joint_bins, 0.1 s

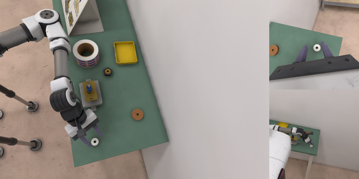R joints -33 83 85 126 113 64 -33, 643 -318 71, 29 -57 -77, -89 -46 1, 47. Torso joints 555. Camera 683 -390 805, 22 31 -92, 96 -25 15

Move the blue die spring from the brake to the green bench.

122 133 119 131 118 133 129 108 128
